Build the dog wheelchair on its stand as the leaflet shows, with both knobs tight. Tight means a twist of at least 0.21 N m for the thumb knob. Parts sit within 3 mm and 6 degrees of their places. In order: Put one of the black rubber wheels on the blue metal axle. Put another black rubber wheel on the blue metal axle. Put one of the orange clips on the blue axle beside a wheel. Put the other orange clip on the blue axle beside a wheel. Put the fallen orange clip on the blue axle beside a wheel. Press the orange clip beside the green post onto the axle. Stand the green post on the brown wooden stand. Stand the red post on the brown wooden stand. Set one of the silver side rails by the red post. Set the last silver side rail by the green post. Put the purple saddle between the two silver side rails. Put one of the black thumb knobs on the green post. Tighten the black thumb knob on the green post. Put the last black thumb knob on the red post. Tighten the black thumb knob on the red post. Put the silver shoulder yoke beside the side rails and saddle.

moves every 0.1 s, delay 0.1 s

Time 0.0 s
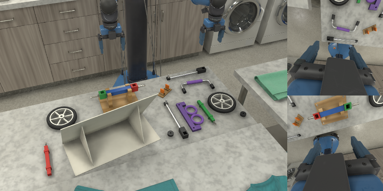C542 R466695542500600500404500473094e458662618 L592700569500600500404500473094e571659644

hold
B501499500
B504496500
B509493500
B513489500
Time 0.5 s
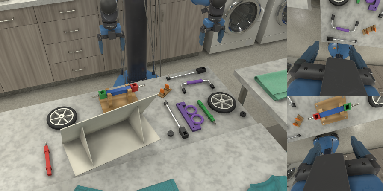C542 R466695541500600500404500473094e457662617 L592700568500600500404500473094e570659643

B517486500
B520483500
B524480499
B526478499
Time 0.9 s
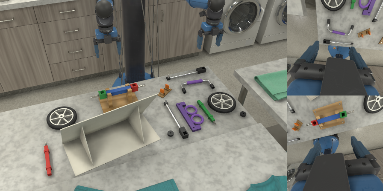C542 R461695531500600500404500473094e453662608 L587700558500600500404500474094e566659635

B528477500
B529475500
L500500500 B531474500
B532474500
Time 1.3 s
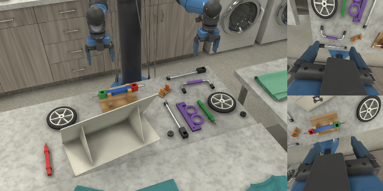C542 R454695516500600500404500474094e446662594 L580700543500600500404500474094e559659620

B532474500
B530474499
R500499501 B529475499
B527477500
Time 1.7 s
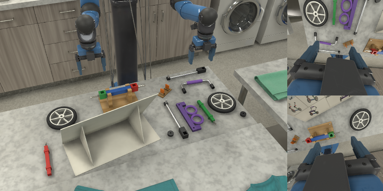C542 R446695499500600500404500474094e439662577 L572701526500600500403500474094e552659603

B525479500
B522482500
B519484500
B515487500
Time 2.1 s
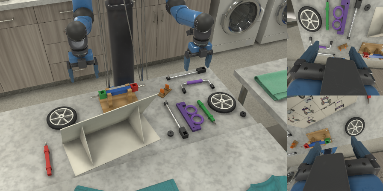C542 R440695487500600500404500474094e433662564 L566700513500600500404500474094e546659590

B511491500
B506495500
hold
hold
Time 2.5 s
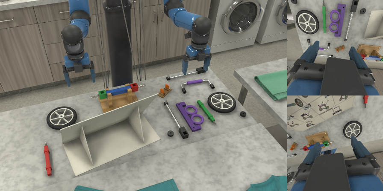C542 R438696481500600500404500474094e430662558 L564701508500600500403500474094e543659584

hold
hold
hold
hold
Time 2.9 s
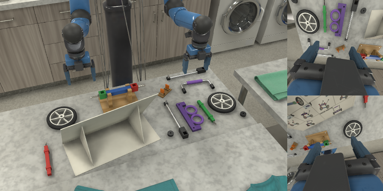C542 R438695483500600500404500474094e430662558 L564700509500600500404500474094e543659584

hold
hold
hold
hold
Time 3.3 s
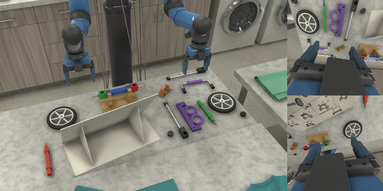C542 R438695482500600500404500474094e430662558 L564701508500600500403500474094e543659584

R500503500e500504500 L500503500e500504500
R500510500e500510500 L500509500e500510500
R500516500e500516500 L500516500e500516500
R500521500e500519500 L500521500e500519500
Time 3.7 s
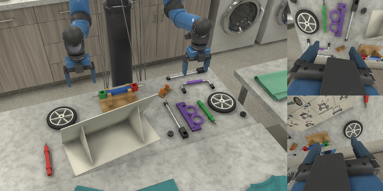C542 R438698482500600500404500474094e430664558 L564703509500600500403500474094e543661584

R500525500e500521501 L500526500e500521501
R500524500e500521501 L500524500e500521501
R500521501e500521500 L500521501e500521500
R500519501e500521500 L500519500e500521500
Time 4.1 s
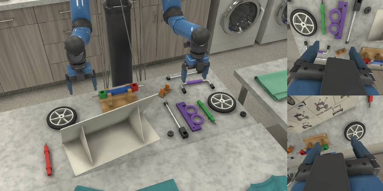C542 R438709482500600500404500474094e430673558 L564714509500600500403500474094e543670584

R500519500e500521500 L500519500e500520500
R500520500e500520500 L500519500e500520500
R500519500e500520500 L500519500e500520500
R500520500e500520500 L500520500e500520500
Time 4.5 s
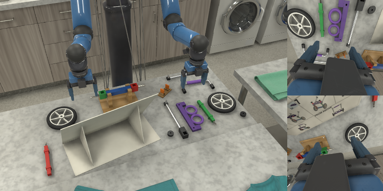C542 R438718482500600500404500474094e430682558 L564723509500600500403500474094e543680584

R500520500e500520500 L500520500e500520500
R500519501e500520500 L500519500e500520500
R500519501e500520500 L500519500e500520500
R500518500e500520500 L500518500e500520500
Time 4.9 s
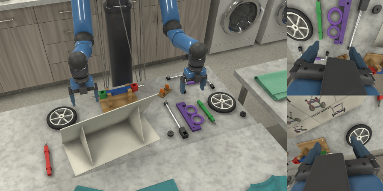C542 R438727482500600500404500474094e430691558 L564732509500600500403500474094e543689584

R500514500e500519498 L500514501e500520499
R500507500 L500507501
hold
hold
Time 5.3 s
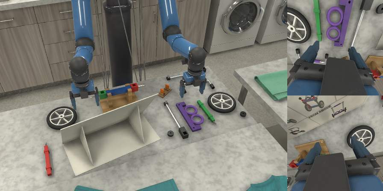C542 R438732482500600500404500474094e430699558 L564737509500600500403500474094e543696584

R499501501
hold
hold
R497502501 L503502501
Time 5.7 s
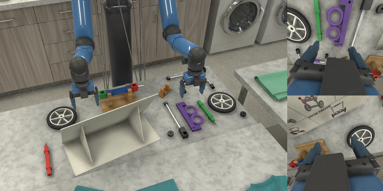C542 R438732482500600500404500474094e430698558 L564737509500600500403500474094e543696584

R494504502500500500497 L508504502500500500497
R489508503500499500500 L514506504500499500500
R484511505500499500493 L520508506500498500493
R478514506500499500500 L527511509
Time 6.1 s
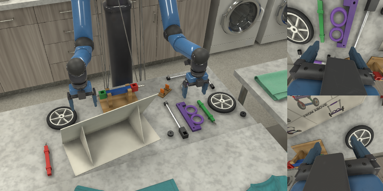C542 R434735483500600500404500473094e429699559 L569740510500600500404500473094e544696584

R474517507500499500489 L533514511500498500489
R471520508500498500500 L536514510
R469521508500498500485 L538514509500498500496
R468521509500498500500 L538515509500498499500
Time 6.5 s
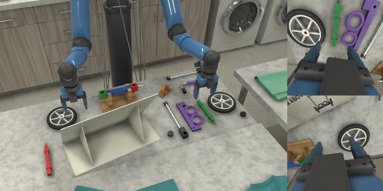C542 R423743486500600500404500471079e424702564 L584746514499600500404500470079e550696586

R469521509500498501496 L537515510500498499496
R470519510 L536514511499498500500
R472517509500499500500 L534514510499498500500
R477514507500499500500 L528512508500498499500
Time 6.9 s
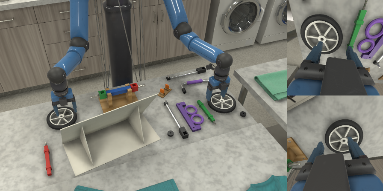C542 R409752491500600500405500468075e420704568 L600753519499600500406499467075e557693586

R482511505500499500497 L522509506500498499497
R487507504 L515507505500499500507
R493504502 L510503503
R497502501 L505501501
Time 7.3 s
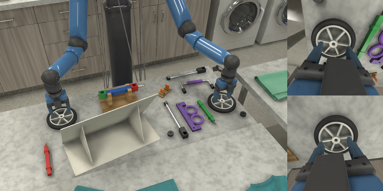C542 R402756493501600501406501467072e417705570 L609756521499600500406500465072e562691586

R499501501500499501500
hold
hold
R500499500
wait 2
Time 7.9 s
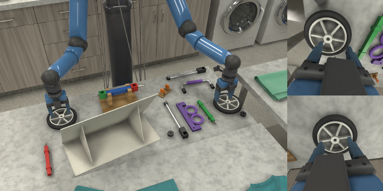C542 R401757493500600501406500466072e417705571 L610757521500600500406500465072e563690586

R500500500500502500500 L500500500500498500500
R500500500500505500500 L502501500500496500500
R500501500499508500500 L504501500500493500500
R500501500499510500500 L505501500500490500500
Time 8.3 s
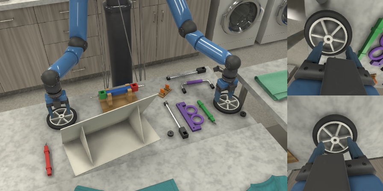C542 R401757493500600500404500471072e417705571 L610757521500600500408500461072e563690585

R500501501500513500500 L506502499500487500500
R500501501500515500500 L508502498500486499500
R500502500500516500500 L508502499500485499500
R500502500500516500500 L508502499500485500500
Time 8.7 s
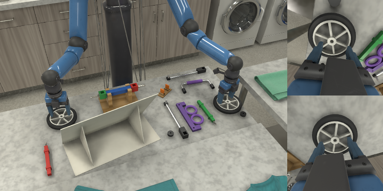C542 R401757493500600500400500492072e417705571 L613758521500600500417500444072e565688584

R500502500500515500500 L507501499500486500500
R500502501500513500500 L506501499500487500500
R500502501500510500500 L505503499500490500500
R500503501500507500500 L503503499500494500500
